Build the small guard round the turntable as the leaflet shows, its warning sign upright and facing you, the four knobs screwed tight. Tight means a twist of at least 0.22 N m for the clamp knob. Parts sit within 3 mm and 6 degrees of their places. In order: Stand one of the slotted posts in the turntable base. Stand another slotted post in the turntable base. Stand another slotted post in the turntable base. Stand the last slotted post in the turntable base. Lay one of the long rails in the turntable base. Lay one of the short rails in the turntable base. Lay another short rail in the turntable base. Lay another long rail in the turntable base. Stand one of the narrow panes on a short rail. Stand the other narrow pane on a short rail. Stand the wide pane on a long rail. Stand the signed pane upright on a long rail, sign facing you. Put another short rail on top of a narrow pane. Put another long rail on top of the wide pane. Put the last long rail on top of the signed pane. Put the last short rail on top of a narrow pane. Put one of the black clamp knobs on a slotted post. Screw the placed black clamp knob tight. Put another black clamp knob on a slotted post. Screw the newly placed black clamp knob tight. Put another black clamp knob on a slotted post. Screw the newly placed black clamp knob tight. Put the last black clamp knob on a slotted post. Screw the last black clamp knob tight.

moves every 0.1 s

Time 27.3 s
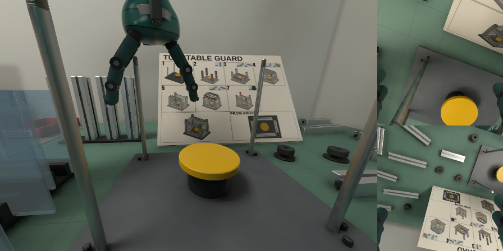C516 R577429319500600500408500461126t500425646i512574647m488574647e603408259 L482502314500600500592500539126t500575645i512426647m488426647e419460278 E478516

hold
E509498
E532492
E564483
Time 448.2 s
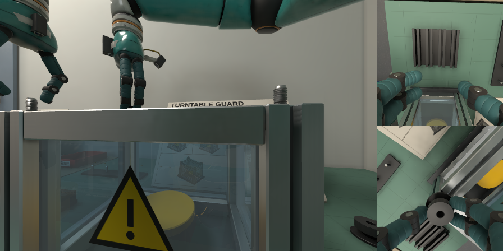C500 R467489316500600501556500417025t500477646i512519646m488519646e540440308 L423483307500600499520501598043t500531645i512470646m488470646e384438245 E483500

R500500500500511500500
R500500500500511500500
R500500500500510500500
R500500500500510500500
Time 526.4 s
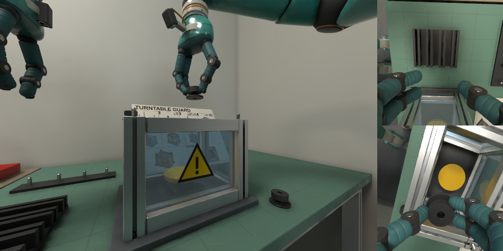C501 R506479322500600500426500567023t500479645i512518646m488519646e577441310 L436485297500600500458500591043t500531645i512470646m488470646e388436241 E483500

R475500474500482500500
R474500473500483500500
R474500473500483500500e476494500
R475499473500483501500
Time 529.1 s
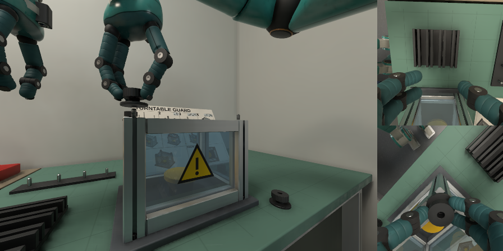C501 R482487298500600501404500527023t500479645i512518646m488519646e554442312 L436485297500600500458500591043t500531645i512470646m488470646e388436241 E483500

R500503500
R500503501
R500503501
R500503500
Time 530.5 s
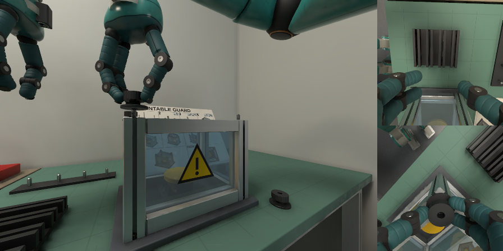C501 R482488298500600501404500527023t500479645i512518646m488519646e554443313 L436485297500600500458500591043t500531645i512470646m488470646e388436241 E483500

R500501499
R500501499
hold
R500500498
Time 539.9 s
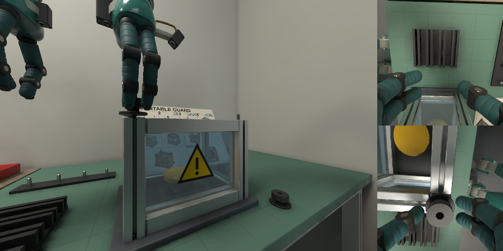C501 R482491298500600501562501422038t500472646i512527647m488527647e556427305 L436485297500600500458500591043t500531645i512470646m488470646e388436241 E483500

R500500500500449500500e500511507
R500501500500449500500e499513508
R500501500500449500500e499513507
R500500500500450500500e499512506
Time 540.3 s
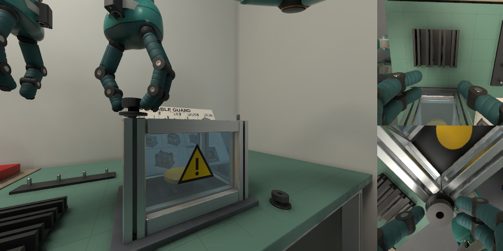C500 R480490297500600501599500487038t500472646i512527647m488527647e554432307 L434484297500600500458501591043t500531645i512470646m488470646e385435240 E483500

R501501500500450499500e499510505
R500498500500449500500e499505503
R499500499500449500500e498508504
R500501500500449500500e497511505
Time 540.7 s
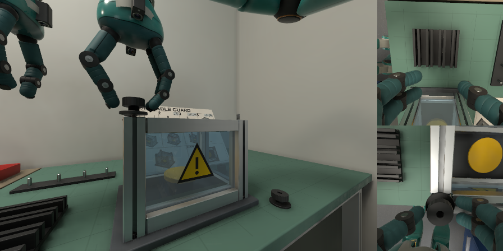C501 R482491298500600500580500560038t500472646i512527647m488527647e556436310 L436485297500600500458501591043t500531645i512470646m488470646e388436241 E483500

R500501500500449499500e497513506
R500498500500449500500e497511505
R500500500500449500500e498511505
R500501500500449500500e497511505
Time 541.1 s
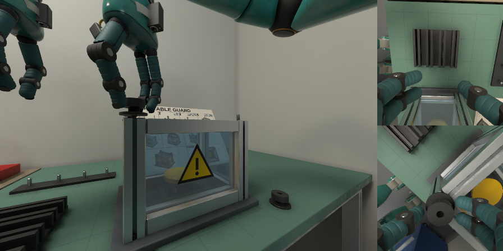C500 R479490297500600500525500597038t500472646i512527647m488527647e552441311 L434484297500600500458500591043t500531645i512470646m488470646e385435240 E483500

R500501500500449499500e497511504
R500501500500449499500e496512504
R500500500500449500500e497511503
R500499500500450500500
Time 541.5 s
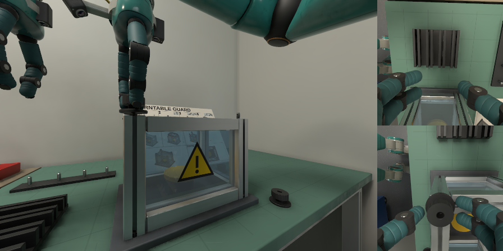C501 R482490298500600500443500582038t500472646i512527647m488527647e554446314 L436484297500600500458500591043t500531645i512470646m488470646e388436241 E483500

R500499500500451500500
R500501500500459500500e499504501
R500501501500470499500e500500500
R500500500500483499500e499500500
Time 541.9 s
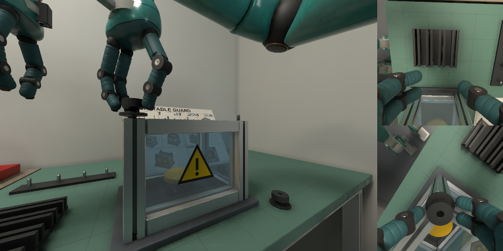C500 R479490297500600501410500543038t500472646i512527647m488527647e550448314 L434484297500600500458500591043t500531645i512470646m488470646e385435240 E483500

Re499500500
hold
hold
Rt500504500i500497500m500496500
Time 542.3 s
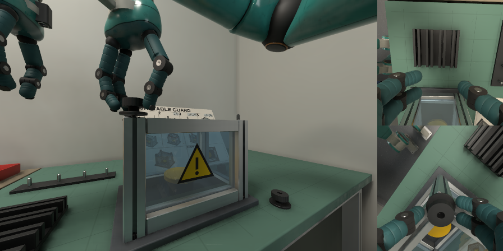C501 R482491298501600500408501538038t500472646i512527647m488527647e553449315 L436485297500600500458500591043t500531645i512470646m488470646e388436241 E483500

Rt500505500i500495500m500494500
Rt500505500i500495500
Rt500505500i500495500m500494500
Rt500505500i500495500m500494500
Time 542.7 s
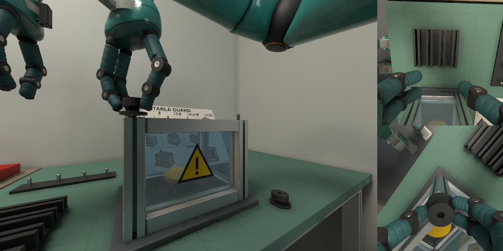C501 R482491298501600500408501538027t500478646i512521647m488521647e553449314 L436485297500600500458500591043t500531645i512470646m488470646e388436241 E483500

Rt500501500i500495500m500494500
Ri500498500m500499500
Rt500505498i500497499m500496498
R500500500t500511497i500495498m500494498
R500500500500509500500t500514495i500492497m500491497
R500500500500520501500
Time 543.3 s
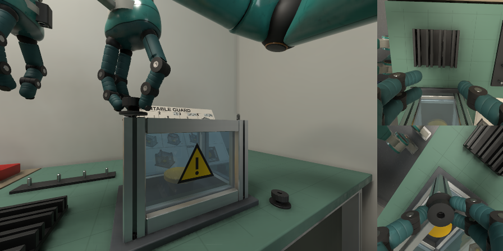C501 R482491298501600500410501543023t500479646i512519647m488519647e553448314 L436485297500600500458500591043t500531645i512470646m488470646e388436241 E483500

R500499500500532501500t500512496m500491497
R500499500500543500500
R500499500500548500500
R500499500500548500500e503487496
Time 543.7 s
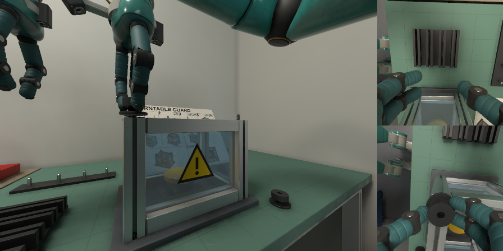C501 R482491298500600500449500586023t500479645i512519646m488519647e554446314 L436485297500600500458500591043t500531645i512470646m488470646e388436241 E483500

R500499501500548500500e503487495
R500499501500549500500e503488495 Le500499499
R500500501500549501500e503488495
R500499500501549500500
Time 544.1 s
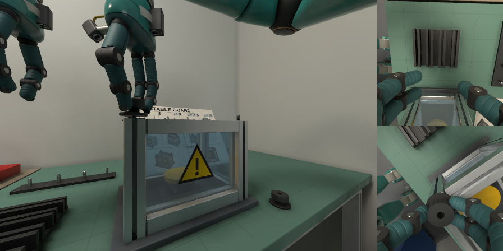C500 R479490297500600500511500599023t500479646i512519646m488519647e552439311 L434484297500600500458501591043t500531645i512470646m488470646e385435240 E483500

R501499500501549500500
R501500501500548501500
R501499501500548501500
R501499500500549500500e501486493
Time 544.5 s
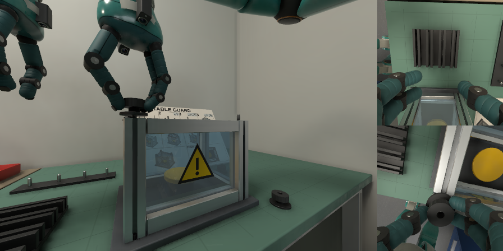C500 R479490297499600500580500560023t500479646i512519646m488519647e553435309 L434484297500600500458500591043t500531645i512470646m488470646e386434240 E483500

R500499500500549500500e501485492
R500499500500549500500e500487492
R501499500500548500500e501488493
R501499500500548500500e501487493
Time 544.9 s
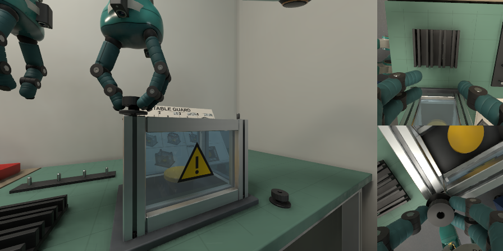C501 R482491298500600500600500491023t500479646i512519646m488519647e556430306 L436485297500600500458501591043t500531645i512470646m488470646e388435241 E483500

R501499500500549500500e501487492 Le500500500
R501500500500549500500e500488492
R501499500500548500500e500488491
R501499500500548500500e500486490
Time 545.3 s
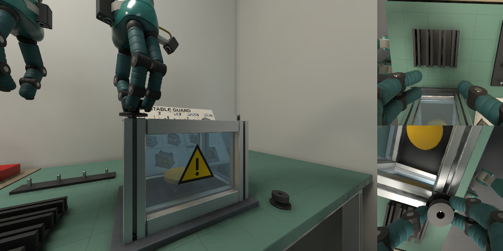C500 R479490297500600501568501426023t500479646i512519646m488519647e554424302 L434484297500600500458500591043t500531645i512470646m488470646e385435240 E483500

R501499500500549500500
R501499499500549500500
R501499499500548500500
R500499499500548500500
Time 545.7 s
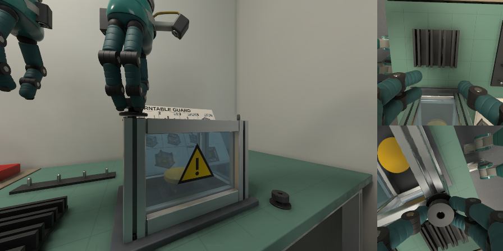C500 R479490297500600501501501400023t500479646i512519646m488519647e553419298 L434484297500600500458500591043t500531645i512470646m488470646e385435240 E483500

R500499500500549500500
R501499500500549500500e499493494
R500499499500548500500
R500499499500547500500
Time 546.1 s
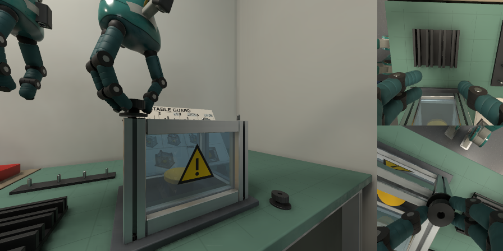C500 R479490297501600500434501425023t500479646i512519646m488519647e552415295 L434484297500600500458500591043t500531645i512470646m488470646e385435240 E483500

R500499499501539500500
R500499499500529500500
R500499500500516500500
hold
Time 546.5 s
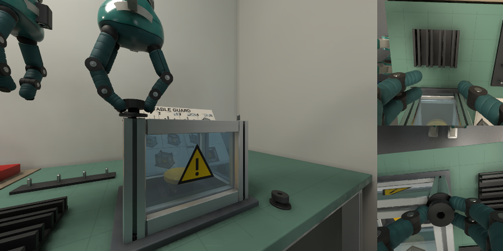C500 R479490297501600500408501461023t500479646i512519646m488519647e551412291 L434484297500600500458500591043t500531645i512470646m488470646e385435240 E483500

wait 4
R500498500
hold
hold
Rt500507498i500496499m500495499
Rt500501500i500499500m500499500
Rt500499500i500501500m500501500
